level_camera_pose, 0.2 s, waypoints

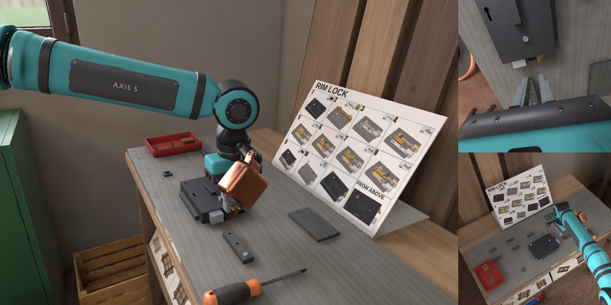R 9 396 610, 0 100 0, 90 0 43, 20. Camera 478, 0 41 91, 100 0 0
R502599402500600500590500543020

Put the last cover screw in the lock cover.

R505600390500600500590500543021
